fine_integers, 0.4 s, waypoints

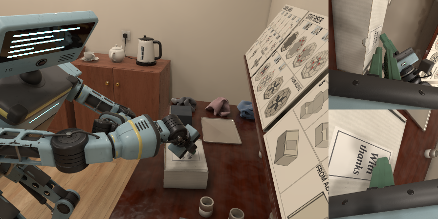R 722 99 102, 28 60 -75, 53 55 64, 0. L 579 85 126, 96 21 -21, 20 4 98, 6. Base. Camera 783 -741 669, -19 88 -43, 97 22 4
72189,9866,10172,9666,27110,10895,0,57902,8503,12597,12345,15344,12432,643,0,0,0

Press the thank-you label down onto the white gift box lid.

69922,9451,10472,9666,27123,10887,0,57910,8518,12571,12439,15475,12374,822,-22,21,3
